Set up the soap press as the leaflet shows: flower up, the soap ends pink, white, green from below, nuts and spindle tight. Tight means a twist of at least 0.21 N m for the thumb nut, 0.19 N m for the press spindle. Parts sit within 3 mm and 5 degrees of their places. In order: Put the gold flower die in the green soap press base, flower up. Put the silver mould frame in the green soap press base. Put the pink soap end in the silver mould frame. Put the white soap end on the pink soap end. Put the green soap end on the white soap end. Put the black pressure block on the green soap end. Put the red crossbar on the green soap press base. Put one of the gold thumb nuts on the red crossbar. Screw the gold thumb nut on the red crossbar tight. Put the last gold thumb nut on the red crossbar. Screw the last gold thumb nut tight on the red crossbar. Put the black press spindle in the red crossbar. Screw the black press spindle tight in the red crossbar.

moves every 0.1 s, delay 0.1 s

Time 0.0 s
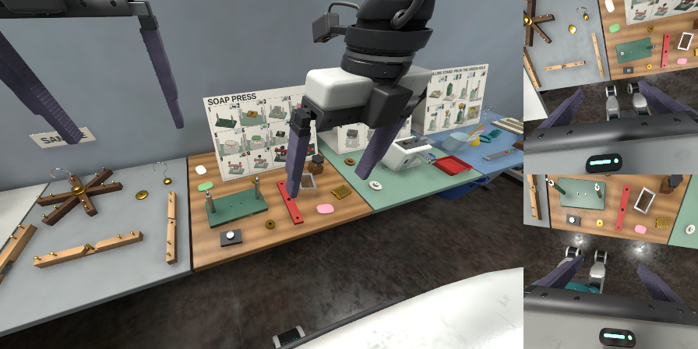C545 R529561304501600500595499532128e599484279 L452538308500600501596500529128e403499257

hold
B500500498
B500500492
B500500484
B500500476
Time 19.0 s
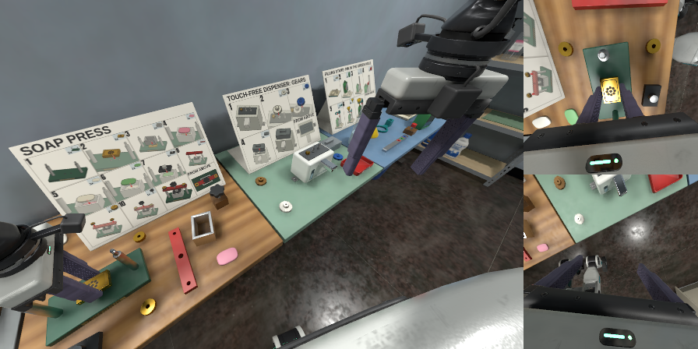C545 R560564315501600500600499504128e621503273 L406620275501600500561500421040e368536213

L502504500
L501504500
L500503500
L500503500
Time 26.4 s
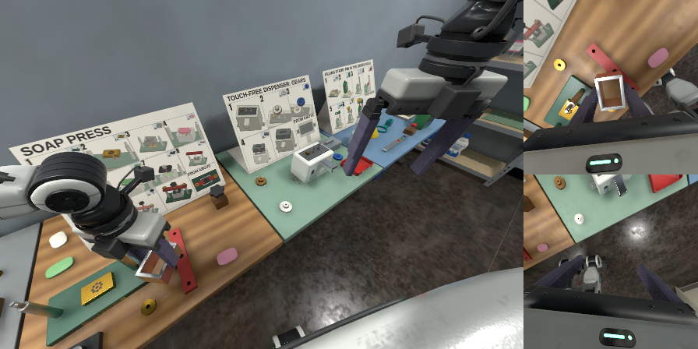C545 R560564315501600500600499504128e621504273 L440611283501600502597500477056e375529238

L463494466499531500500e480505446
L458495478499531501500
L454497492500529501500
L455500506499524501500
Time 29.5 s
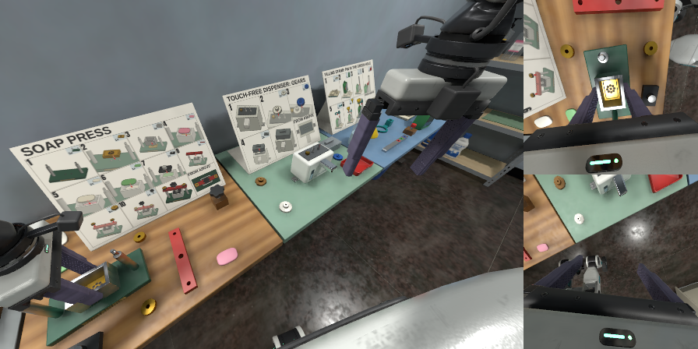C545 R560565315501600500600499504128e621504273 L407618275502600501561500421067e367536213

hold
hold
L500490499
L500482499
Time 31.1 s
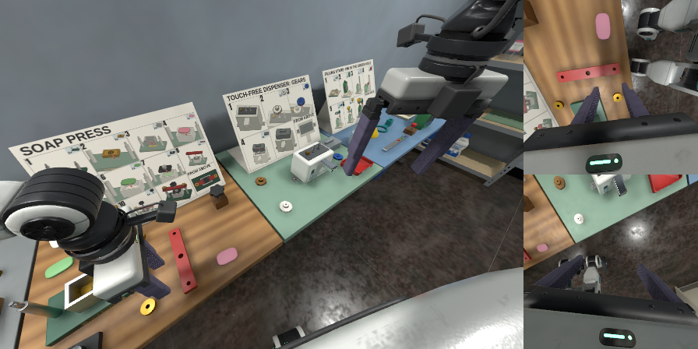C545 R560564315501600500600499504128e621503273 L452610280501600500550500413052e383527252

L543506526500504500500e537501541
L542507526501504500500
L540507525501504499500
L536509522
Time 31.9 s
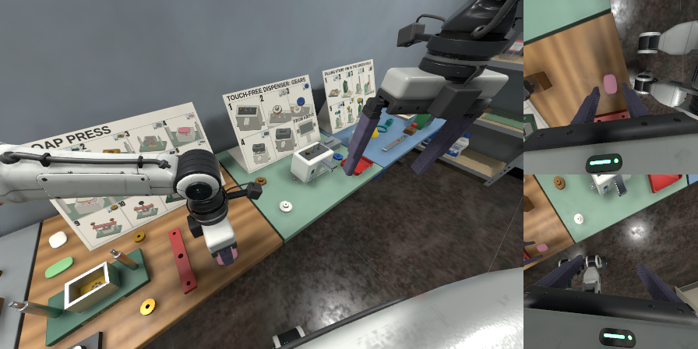C545 R560564315501600500600499504128e621503273 L477618295501600500543500410052e407532273

hold
hold
L499506500500500500497
L500512500
L500515500500499500500
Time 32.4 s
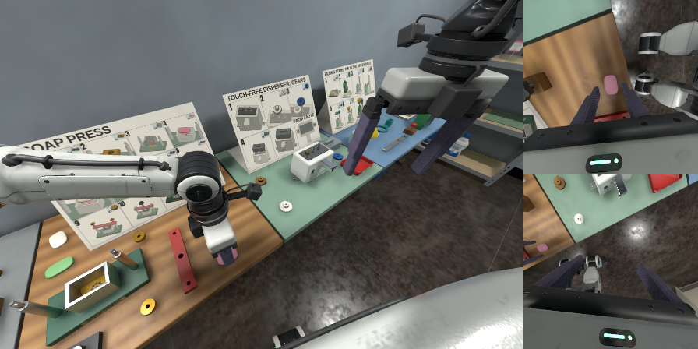C545 R560564315501600500600499504128e621503273 L477619295501600500543500410052e407534274

L500515501
L500513500500500500497e501503501
L500511500
L500506500
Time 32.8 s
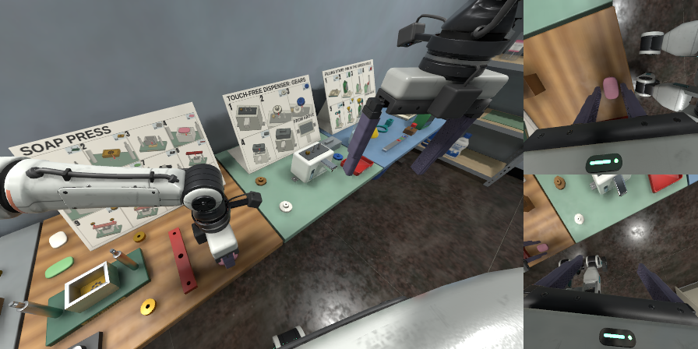C545 R560564315501600500600499504128e621503273 L477626295501600500544500410046e408536274

hold
L500501500
L500501500500500500497
L500500500
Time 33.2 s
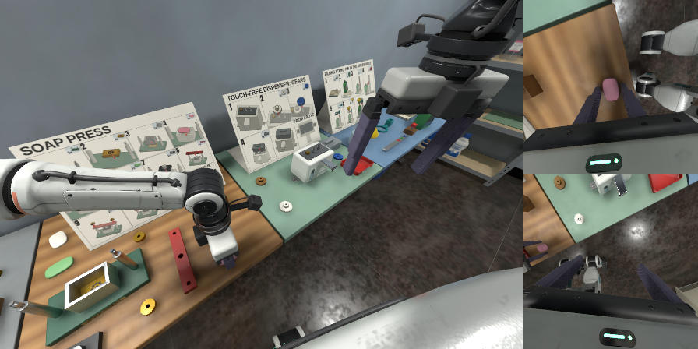C545 R560564315501600500600499504128e621503273 L477627295501600500544500410043e408536274

L500500500500500500497
hold
L500500500500500500497
hold
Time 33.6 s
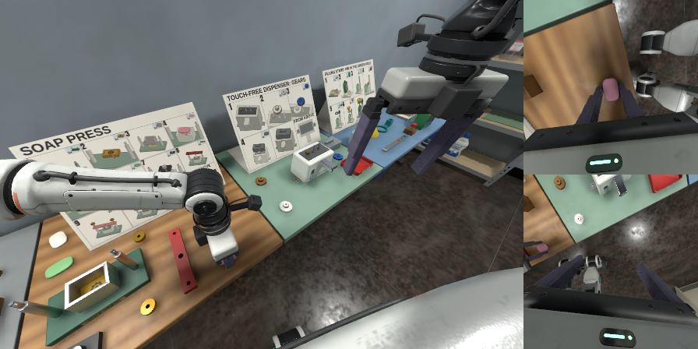C545 R560564315501600500600499504128e621503273 L477627295501600500544500410037e408536274

L500500500500500500497
hold
L500500500500500500497
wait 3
L499491499
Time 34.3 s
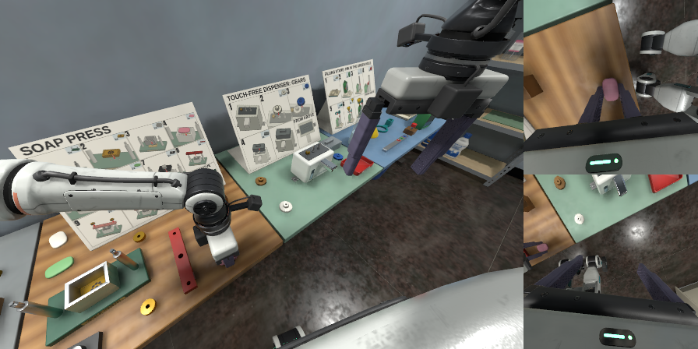C545 R560564315501600500600499504128e621503273 L477627295501600500544500410035e408536274

L496483498
L484479494500499500500
L473479489500498500500
L463481484500497500500
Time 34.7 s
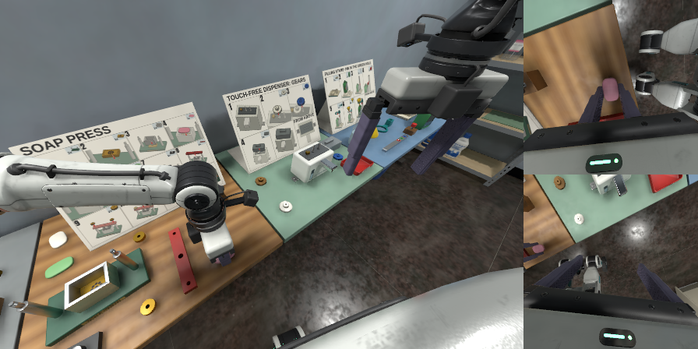C545 R560564315501600500600499504128e621503273 L472619293501600500545500411035e401532269

L458483481500497500500e462487468
L456484480500496500500e461488462
L456485479499496500500e464492459
L455485479499496501500e467495456
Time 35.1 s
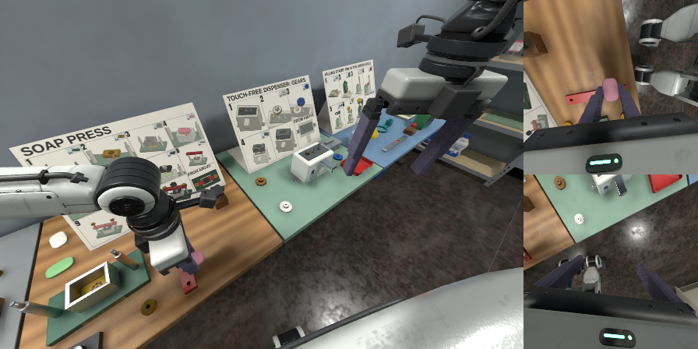C545 R560564315501600500600499504128e621504273 L454612285502600501550501413035e384527253

L455485481499495501500e470495453
L454486481499495500500
L452488482499495501500
L451493486499496501500
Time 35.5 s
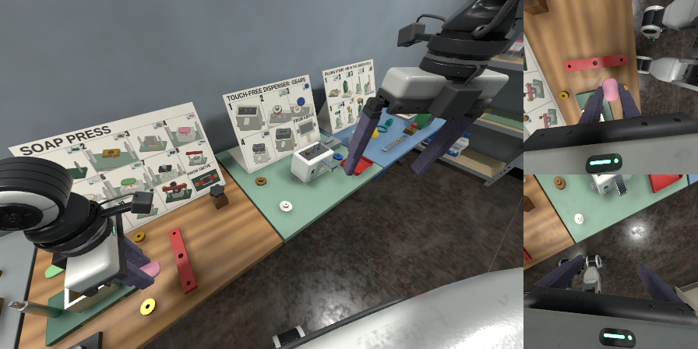C545 R560564315501600500600499504128e621503273 L434605276502600501556500417035e372527229

L450497492499496501500
L452502499500496501500
L457506504500497501500
L470511505
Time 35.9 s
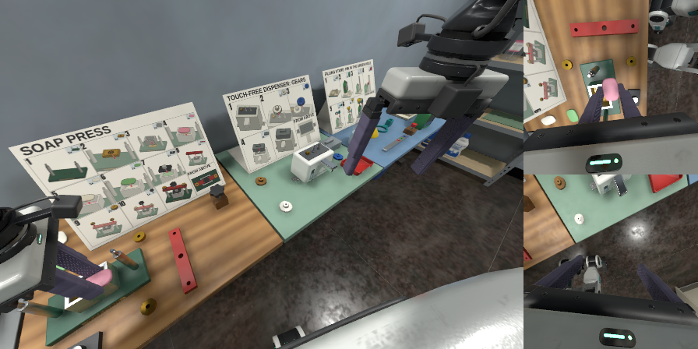C545 R560564315501600500600499504128e621504273 L413605273502600501561500420035e368532212

L484514504
L494510502
L498504501
hold
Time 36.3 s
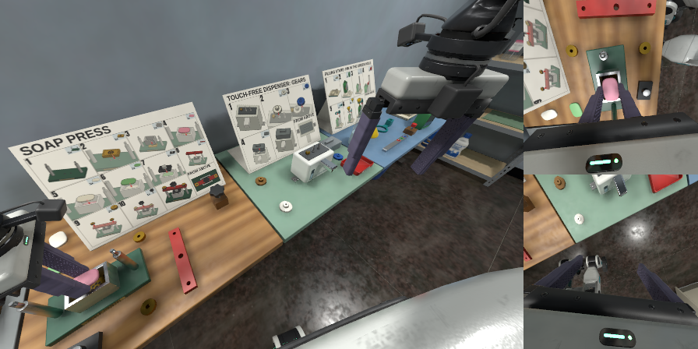C545 R560564315501600500600499504128e621503273 L406609275501600501561500421035e367534211

hold
L500504500e501496502
L500507501e501498504
L500505501
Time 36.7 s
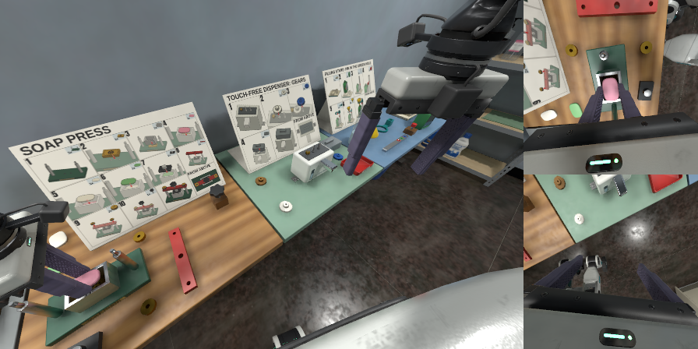C545 R560564315501600500600499504128e621503273 L406611275501600501561500421035e367533212

L500502500500500500510
hold
hold
hold
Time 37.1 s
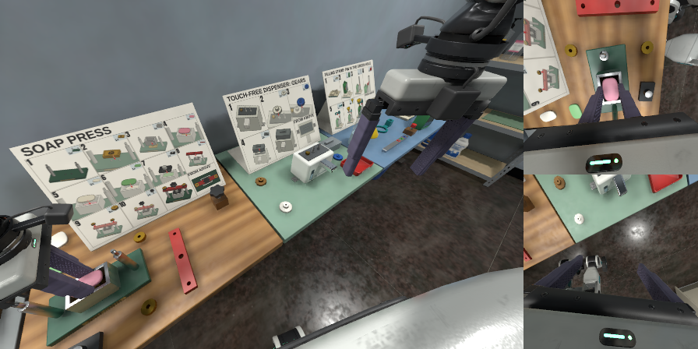C545 R560565315501600500600499504128e621504273 L406612275501600501561500421043e367534212

hold
hold
hold
hold
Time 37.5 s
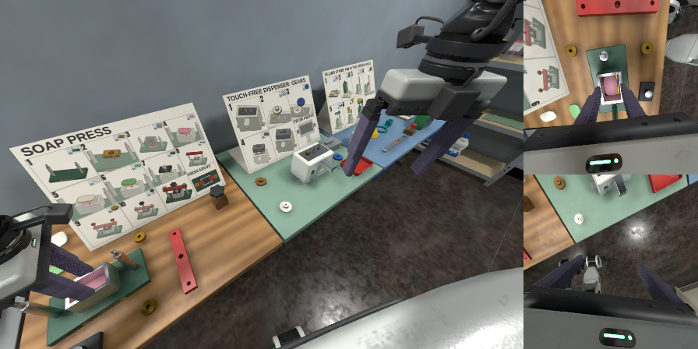C545 R560565315501600500600499504128e621504273 L406612275501600501561500421045e367534212

L497493501
L493487503500500500527
L484489508500498500500
L474495513499497500500
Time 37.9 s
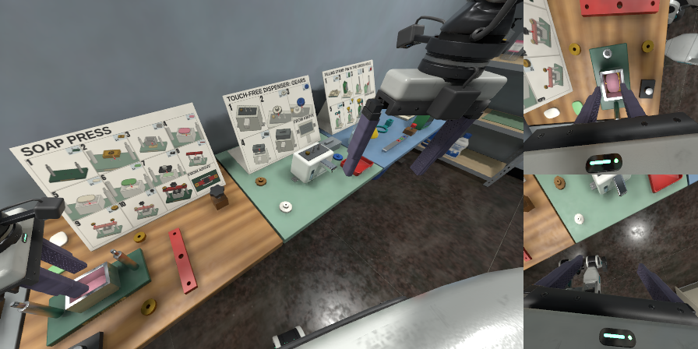C545 R560565315501600500600499504128e621504273 L403608277501600501562500421048e367533211

L465498517499495500500
L460500519500494500500
L458502521501493500500
L457504522501493501500
